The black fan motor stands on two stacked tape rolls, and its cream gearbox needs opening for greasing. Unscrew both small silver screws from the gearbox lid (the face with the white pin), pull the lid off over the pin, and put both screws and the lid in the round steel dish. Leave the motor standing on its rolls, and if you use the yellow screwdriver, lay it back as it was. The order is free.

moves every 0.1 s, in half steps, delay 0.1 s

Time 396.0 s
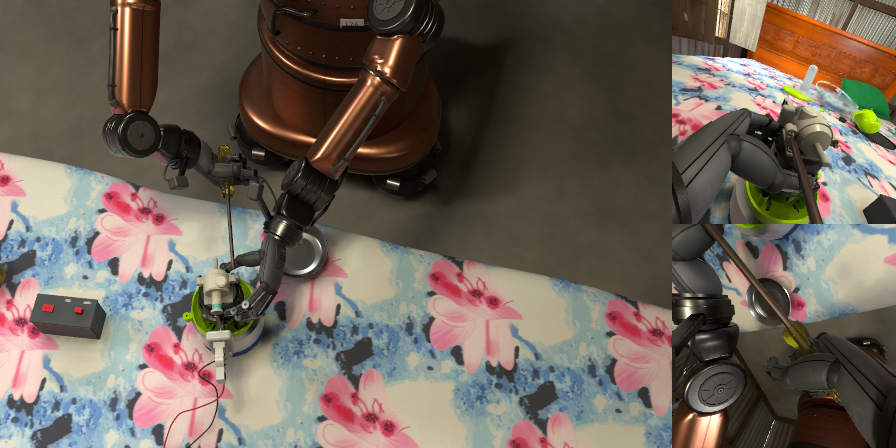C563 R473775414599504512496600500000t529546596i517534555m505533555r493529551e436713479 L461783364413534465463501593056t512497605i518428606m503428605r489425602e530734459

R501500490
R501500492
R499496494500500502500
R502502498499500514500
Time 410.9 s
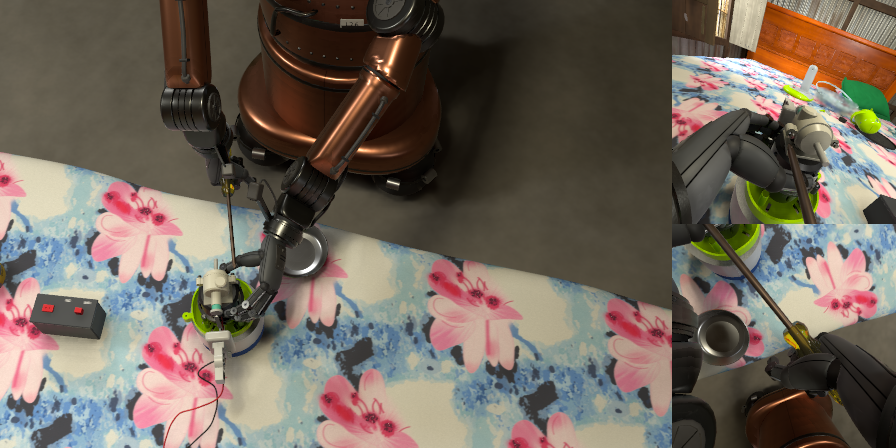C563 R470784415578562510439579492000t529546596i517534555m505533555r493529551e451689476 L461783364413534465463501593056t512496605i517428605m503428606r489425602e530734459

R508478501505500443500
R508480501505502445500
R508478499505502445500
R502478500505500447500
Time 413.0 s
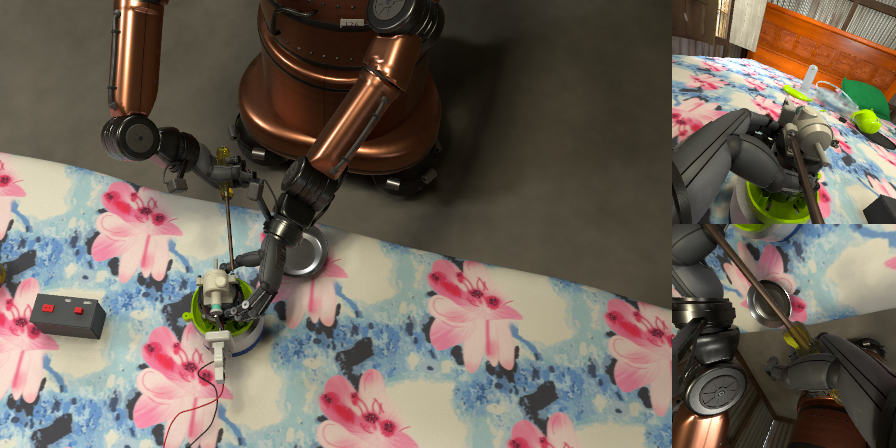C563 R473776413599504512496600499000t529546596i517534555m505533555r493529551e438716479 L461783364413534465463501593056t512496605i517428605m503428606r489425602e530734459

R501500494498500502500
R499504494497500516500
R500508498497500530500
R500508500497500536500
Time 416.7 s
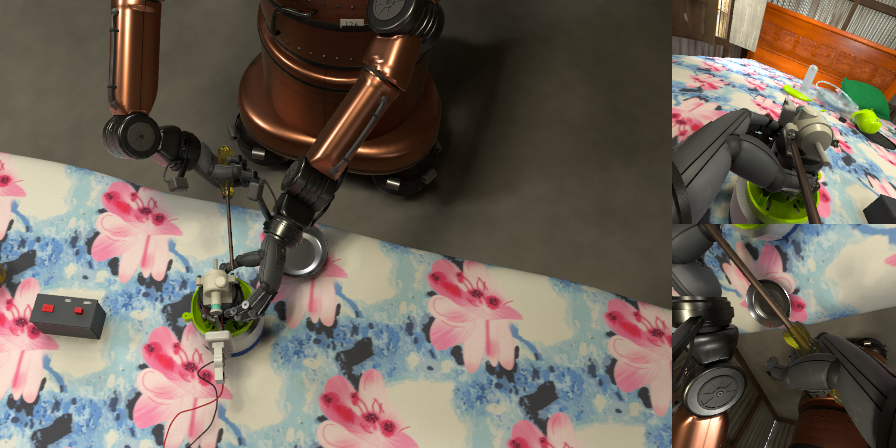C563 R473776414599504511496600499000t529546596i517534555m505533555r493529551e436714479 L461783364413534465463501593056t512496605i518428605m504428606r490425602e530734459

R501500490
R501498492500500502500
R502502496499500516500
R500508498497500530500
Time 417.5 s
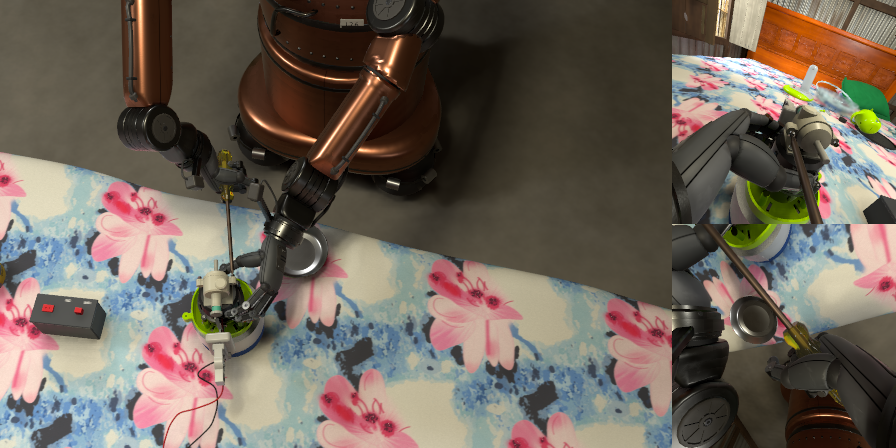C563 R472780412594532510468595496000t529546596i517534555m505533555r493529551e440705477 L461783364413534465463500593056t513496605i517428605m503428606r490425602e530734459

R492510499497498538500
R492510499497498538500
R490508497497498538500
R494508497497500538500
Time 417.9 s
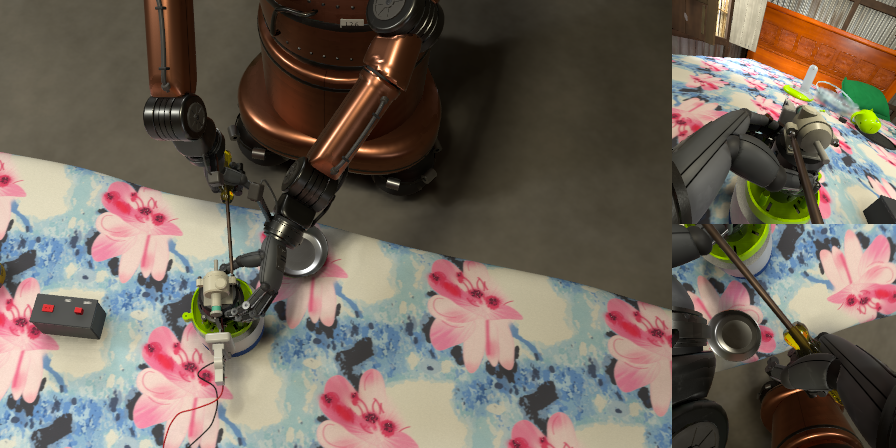C563 R470784412582557509443582493000t529546596i517534555m505533555r493529551e447695476 L461783364413534465463500593056t513496605i517428605m503428606r490425602e530734459

R494508497497500538500
R490508497497498534500
R492504497498498522500
hold
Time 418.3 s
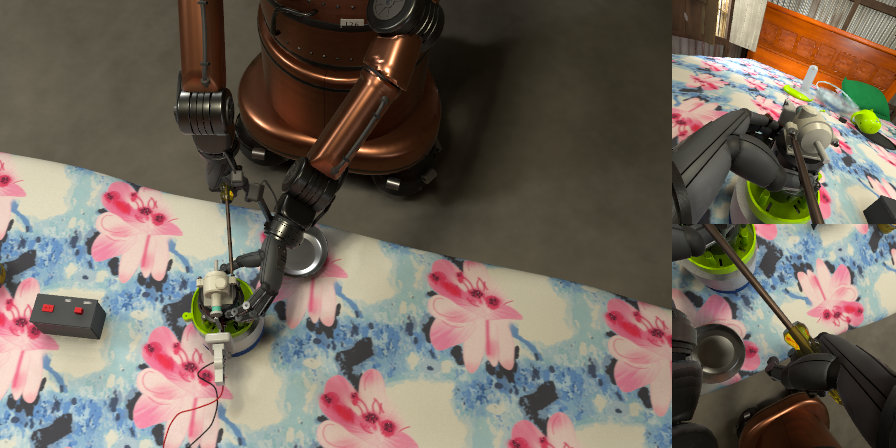C563 R468786412565576507425565491000t529546596i517534555m505533555r493529551e457690475 L461783364413534465463500593056t513496605i517428605m503428606r490425602e530734459

hold
hold
R499498512
R500498522502500498500
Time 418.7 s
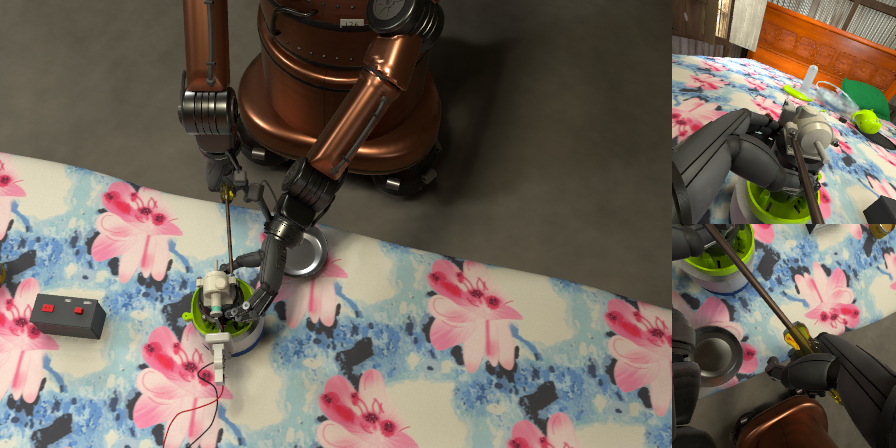C563 R468787412563577506423564491000t529546596i517534555m505533555r493529551e459690475 L461783364413534465463500593056t513496605i517428605m503428606r490425602e530734459

R508490517506500477500
R513484507508500455500
R510480503507500447500
R510482501505500445500 Lt503468495r499504500
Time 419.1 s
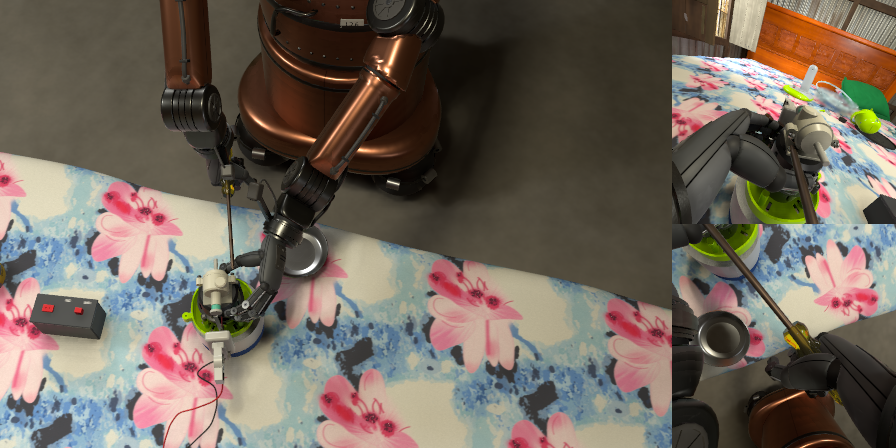C563 R470784415579561509439579494000t529546596i517534555m505533555r493529551e451689476 L461783364413534465463501593056t512496605i518428605m503428606r490425602e530734459

R508478501505500443500
R504478502505500443500
R502478500505500445500
R506480499506502449500
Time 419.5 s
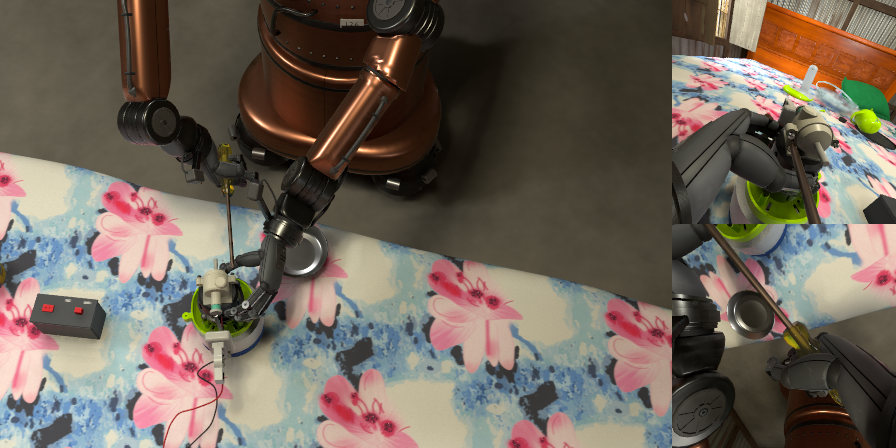C563 R473778415597523511477597498000t529546596i517534555m505533555r493529551e438701478 L461783364413534465463501593056t512496605i518428605m503428606r489425602e530734459

R504484500505502467500
hold
hold
R500500502
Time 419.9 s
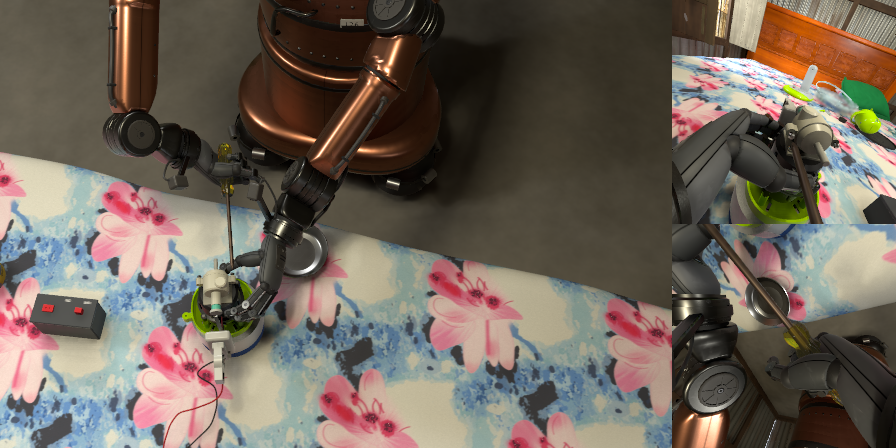C563 R473775415599504511496600501000t529546596i517534555m505533555r493529551e436712479 L461783364413534465463501593056t512496605i518428605m503428606r489425602e530734459

R500502502498500500500
hold
hold
R497496516
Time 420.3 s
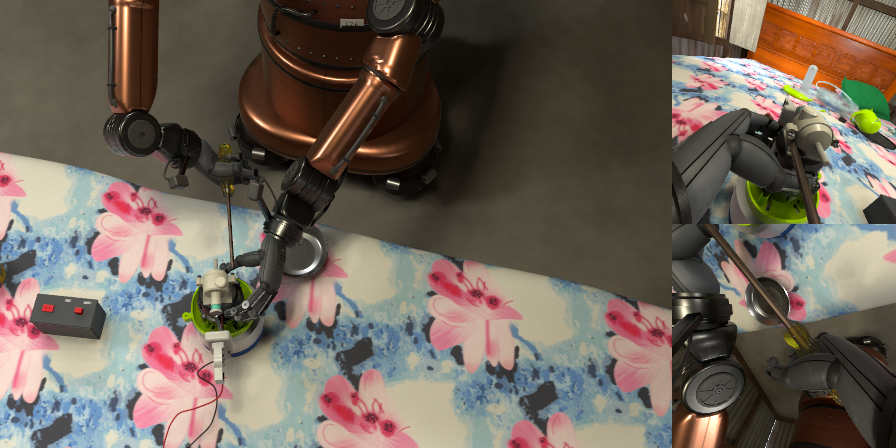C563 R473776415599504511496600500000t529546596i517534555m505533555r493529551e435712479 L461783364413534465463501593056t512496605i518428605m503428606r489425602e530734459

R495492531
R489488533500500504500
R483492530499498508500
R474496522497498514500
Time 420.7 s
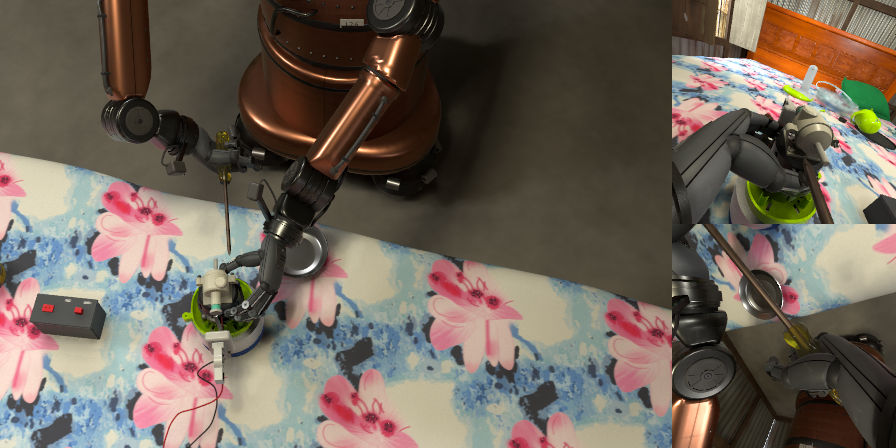C563 R471774421599506511494600500000t529546596i517534555m505533555r493529551e430705481 L461783364413534465463501593056t512496605i518428605m503428606r489425602e530734459

R467496513497498516500
R466502503497498516500
R467510495497498516500
R471512489497500516500
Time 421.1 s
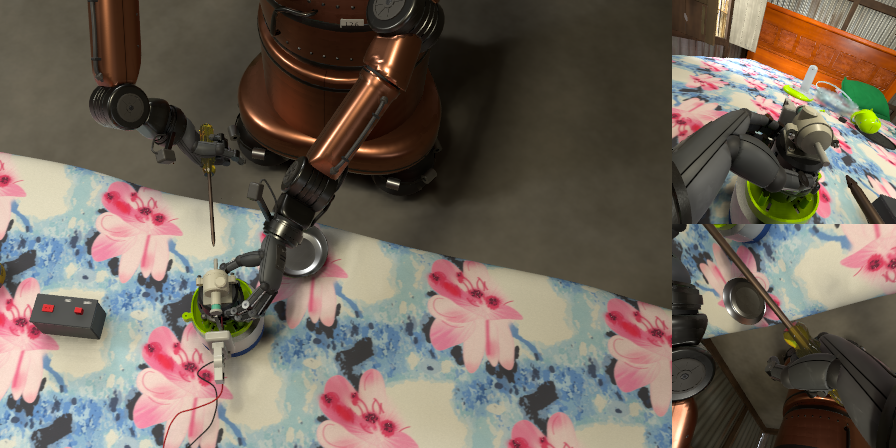C563 R464775423598517512483599498000t529546596i517534555m505533555r493529551e428698483 L461783364413534465463501593056t512496605i518428605m503428606r489425602e530734459

R477510486499500512500
R484510479499500508500
R490510477499500506500
R496506478
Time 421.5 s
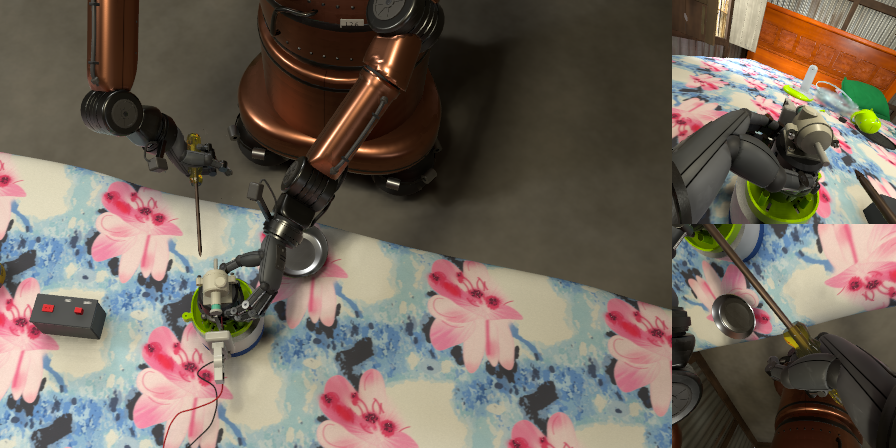C563 R460778419596525511475597497000t529546596i517534555m505533555r493529551e430701481 L461783364413534465463501593056t512496605i518428605m503428606r489425602e530734459

R500504482
R501502486
R501498488
hold
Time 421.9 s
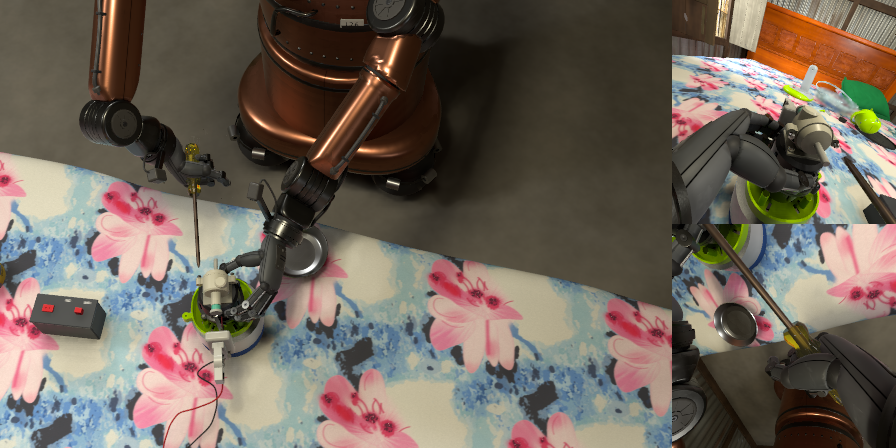C563 R459779415596526512474597496000t529546596i517534555m505533555r493529551e433707480 L461783364413534465463501593056t512496605i518428605m503428606r489425602e530734459

hold
hold
R506498497
R510496495
R508496497
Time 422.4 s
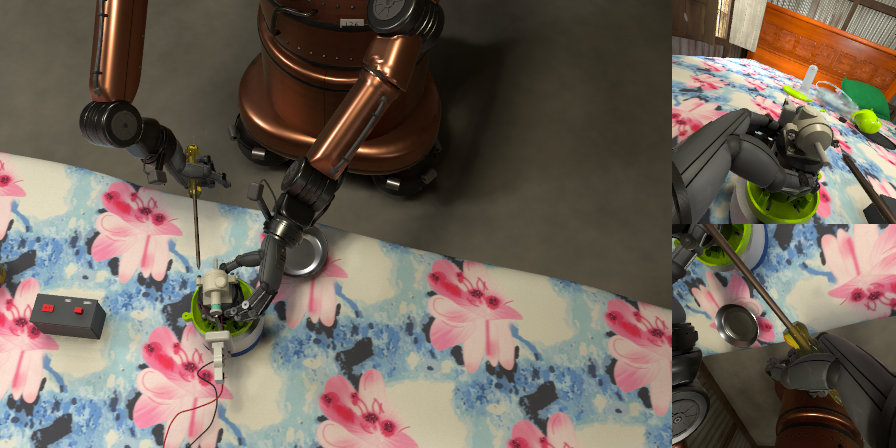C563 R460779414596526511474597496000t529546596i517534555m505533555r493529551e434708479 L461783364413534465463501593056t512496605i518428605m503428606r489425602e530734459

hold
hold
hold
R500498496
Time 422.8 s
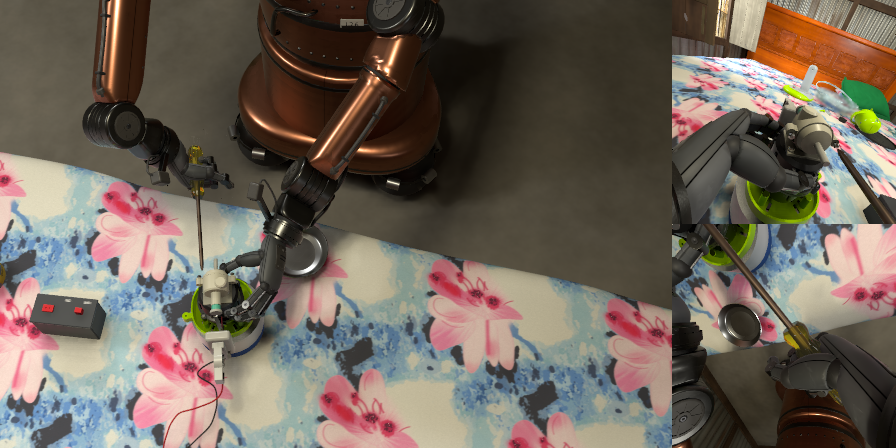C563 R461778414596526511474597496000t529546596i517534555m505533555r493529551e435708479 L461783364413534465463501593056t512496605i518428605m503428606r489425602e530734459

R499496492
R501498490
R501498490
R501498492
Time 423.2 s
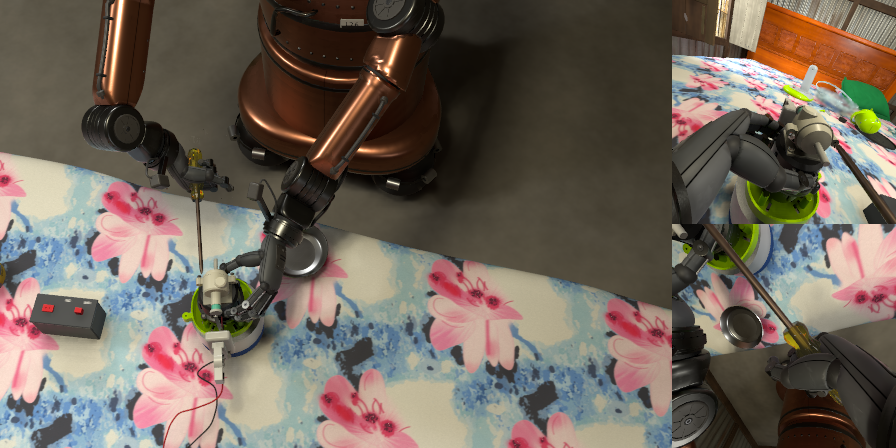C563 R461778412596526512474597496000t529546596i517534555m505533555r493529551e436711479 L461783364413534465463501593056t512496605i518428605m503428606r489425602e530734459

R499498494500500502500
R499504494499500514500
R499506494498500526500
R496508496497498530500
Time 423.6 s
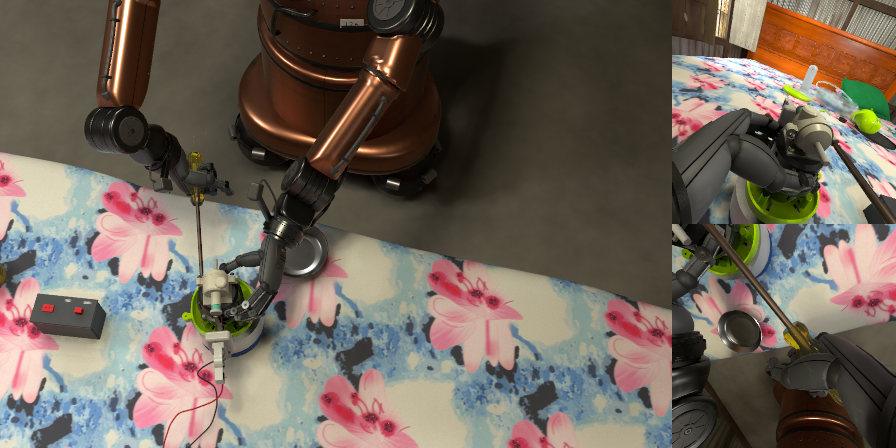C563 R461779411594533512467594496000t529546596i517534555m505533555r493529551e438712478 L461783364413534465463501593056t513496605i518428605m503428606r489425602e530734459

R494510497497498532500
R496510496497500532500
R498508498497500532500 Lt503468495r501504500
R494508499497498534500
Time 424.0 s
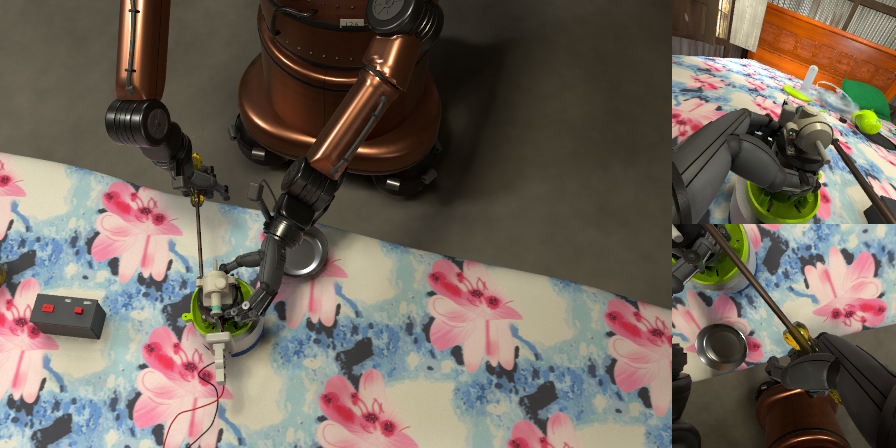C563 R459782410583554510446584494000t529546596i517534555m505533555r493529551e442702477 L461783364413534464462501593056t514496605i517428605m503428606r489425602e530734459

R492506499499498534500
R492506497499498532500
R492506497499498532500
R492506499499498534500
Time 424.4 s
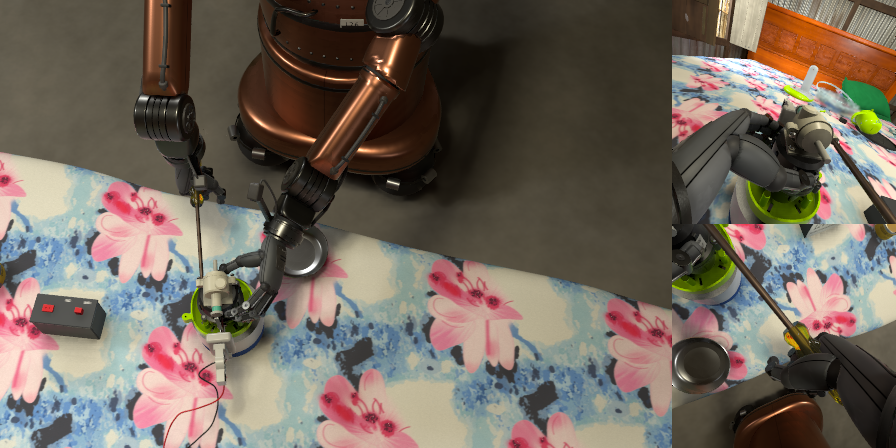C563 R457784410568573509427568491000t529546596i517534555m505533555r493529551e449695476 L461783364413534464462501593056t514496605i517428605m503428606r489425602e530734459

R492504497499498534500
R492504497499498532500 Lt501468495
R492506499499498530500
R494504499500498520500
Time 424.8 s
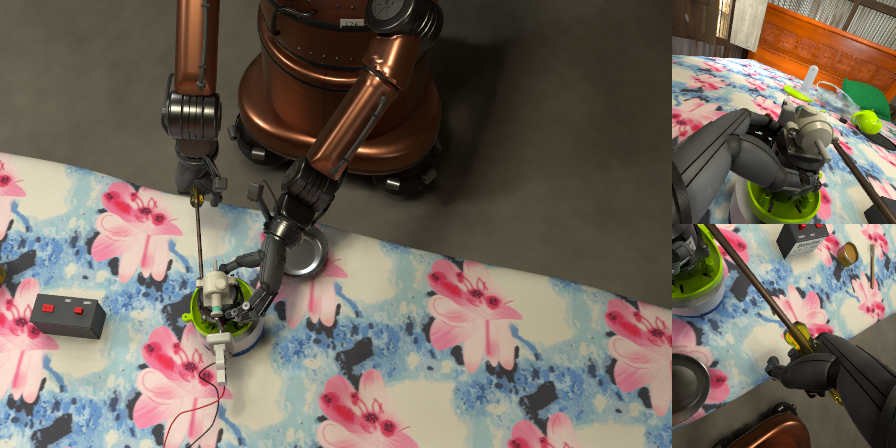C563 R454786409548587508413549489000t529546596i517534555m505533555r493529551e458692475 L461783363413534464462501593056t514496605i517428605m503428606r489425602e530734459

R498500498
hold
Lt499468495r501504500
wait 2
R502496504502500500500
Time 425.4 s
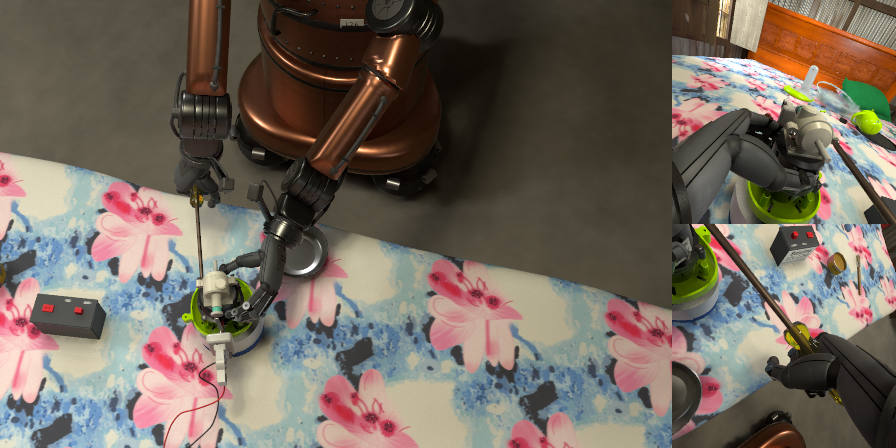C563 R453787409543590507411543489000t529546596i517534555m505533555r493529551e462692475 L461783363413534464462501593056t514496605i517428605m503428606r490425602e530734459

R505498506
R503500510
R501500514
R501498516
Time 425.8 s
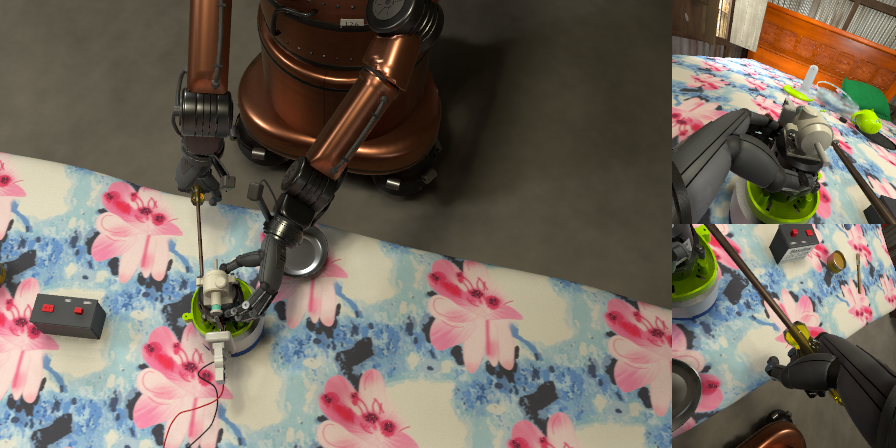C563 R453787410543590507411544489000t529546596i517534555m505533555r493529551e462690475 L461783364413534464462501593056t512496605i518428605m503428606r490425602e530734459

R499500516
R499500510
hold
R500498502
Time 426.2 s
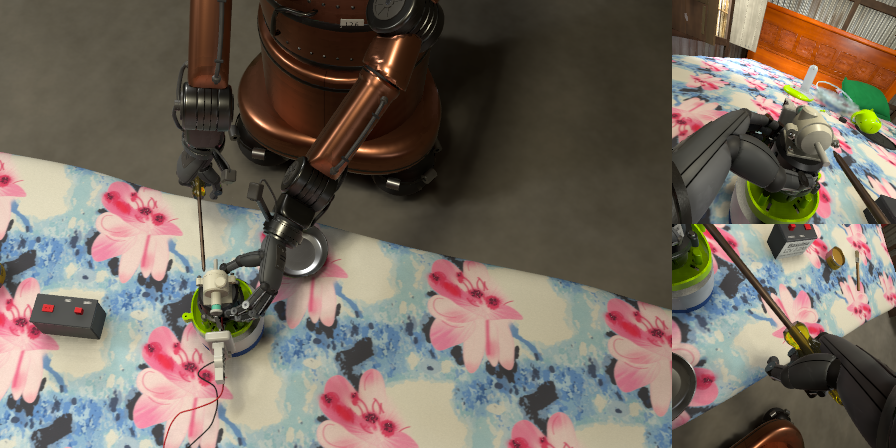C563 R453787413543590508411543489000t529546596i517534555m505533555r493529551e463688475 L461783364413534465462501593056t512496605i518428605m503428606r490425602e530734459

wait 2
R500498504
R499496508502500498500
R505496506502500478500
R510494503502500456500
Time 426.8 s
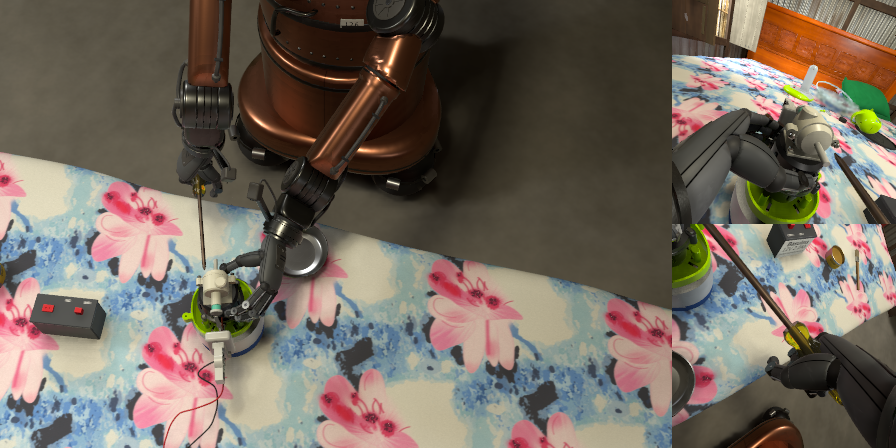C563 R453786414543590508411544489000t529546596i517534555m505533555r493529551e462687476 L461783364413534465463501593056t512496605i518428605m503428606r490425602e530734459

R510488501503500446500
R510482499505500443500
R510482499505500443500
R508484501503500442500
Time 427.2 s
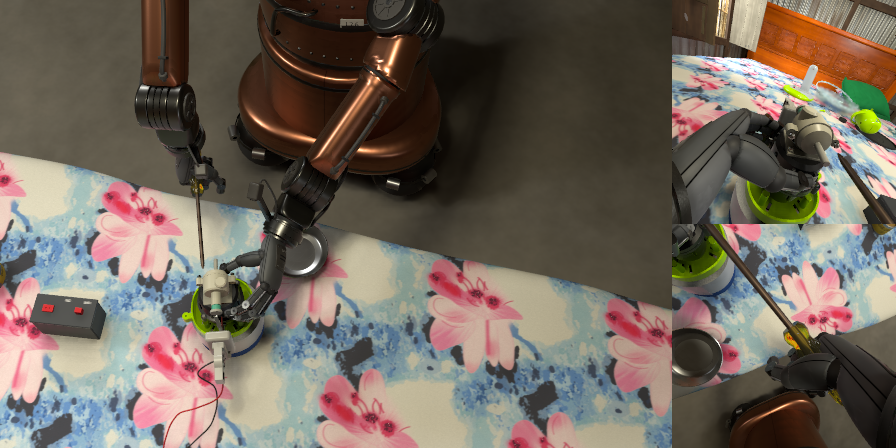C563 R457784415573567511433574491000t529546596i517534555m505533555r493529551e446691477 L461783364413534465463501593056t512496605i518428605m503428606r490425602e530734459

R506482501503500442500
R502484500503500447500
R500490500501500468500
Lt502468495r500504500
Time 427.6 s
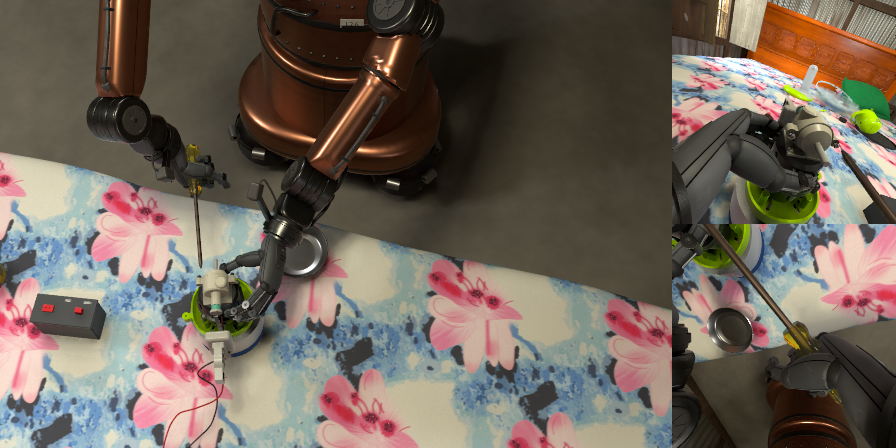C563 R459779415594531513469595494000t529546596i517534555m505533555r493529551e434705479 L461783364413534465463501593056t512496605i518428605m503428606r490425602e530734459

R502498500500500498500
hold
hold
R502500502
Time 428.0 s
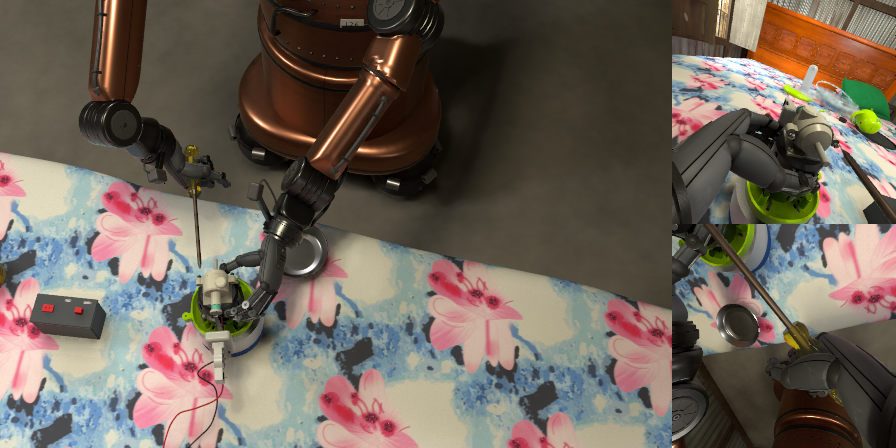C563 R459778415596526513474596494000t529546596i517534555m505533555r493529551e434708480 L461783364413534465463501593056t512496605i518428605m503428606r490425602e530734459

R506502501
R504500500
hold
hold
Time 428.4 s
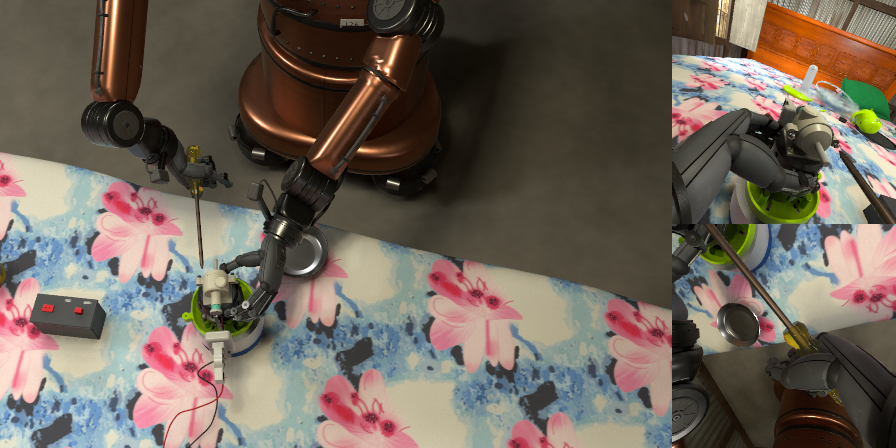C563 R460779415596526513474596494000t529546596i517534555m505533555r493529551e434708480 L461783364413534465463501593056t512496605i518428605m503428606r490425602e530734459

hold
R502500498 Lt503468495
R501500492
R501500490
R501498488
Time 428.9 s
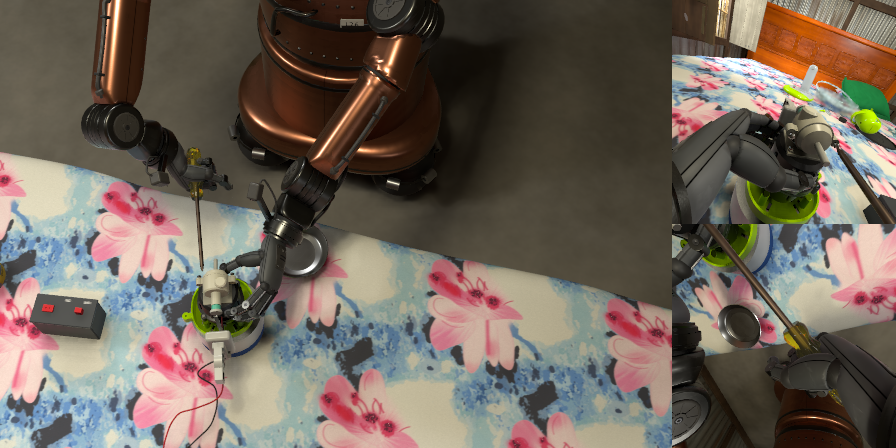C563 R460779413596526513474596494000t529546596i517534555m505533555r493529551e435709479 L461783364413534465463501593056t512496605i518428605m503428606r490425602e530734459

R501498488
R503498492500502500500
R504500496
hold
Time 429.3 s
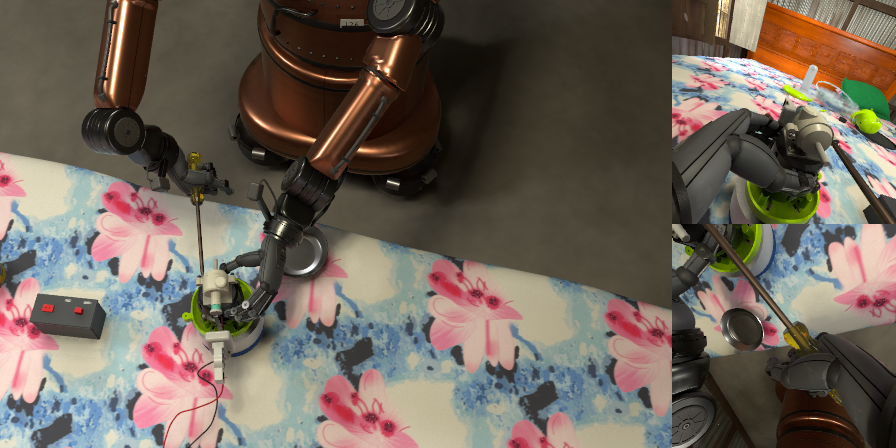C563 R461779411596526512474596495000t529546596i517534555m505533555r493529551e438714478 L461783364413534465463501593056t512496605i518428605m503428606r490425602e530734459

hold
hold
R499498506
R499498512
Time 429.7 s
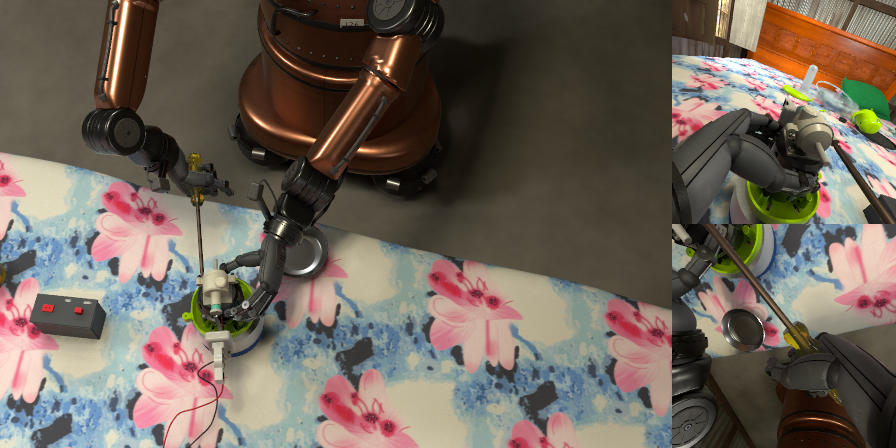C563 R461779411596526512474596494000t529546596i517534555m505533555r493529551e438715478 L461783364413534465463501593056t513496605i518428605m503428606r490425602e530734459

R499498514
R499498512
R499498508
hold
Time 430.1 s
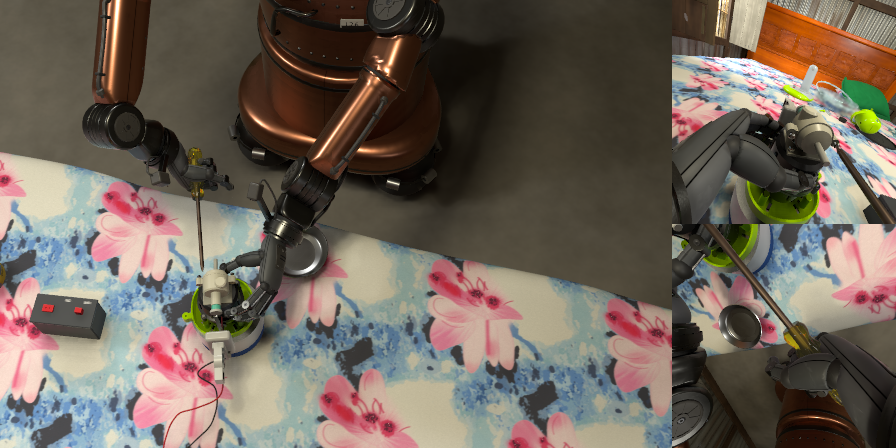C563 R461779414596526512474596495000t529546596i517534555m505533555r493529551e435709479 L461783364413534465463501593056t513496605i518428605m503428606r490425602e530734459

hold
R498502498
R496504496
hold
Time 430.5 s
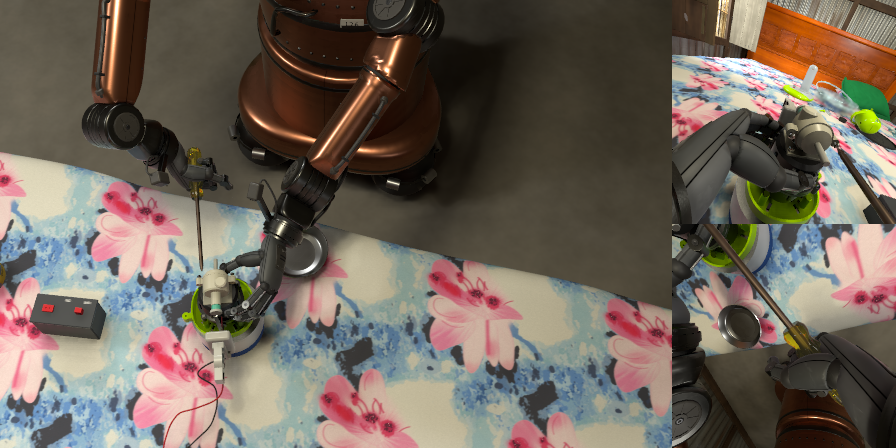C563 R460779414596526512474596494000t529546596i517534555m505533555r493529551e435709479 L461783364413534465463501593056t513496605i518428605m503428606r490425602e530734459

hold
hold
R498498498
R497498492 Lt504468495m501511498r499504500
R499500490
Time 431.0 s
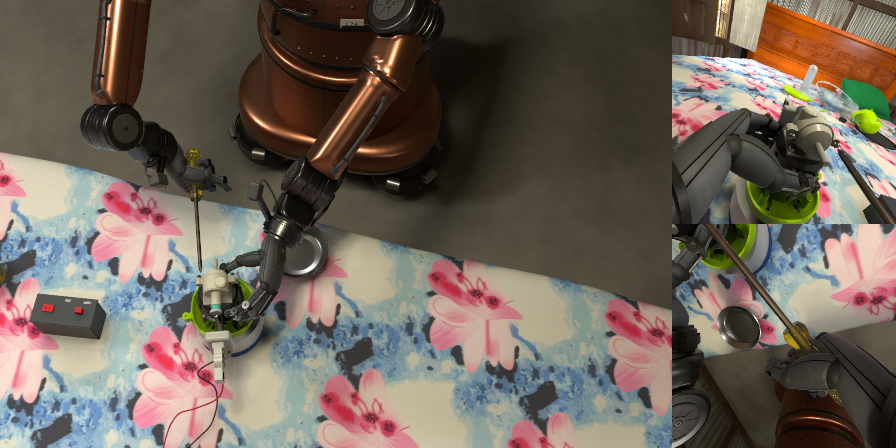C563 R460779413596526512474596494000t529546596i517534555m505533555r493529551e435711479 L461783364413534465463501593056t513496605i518428605m503428606r490425602e530734459

R501498490
R501498490
hold
hold
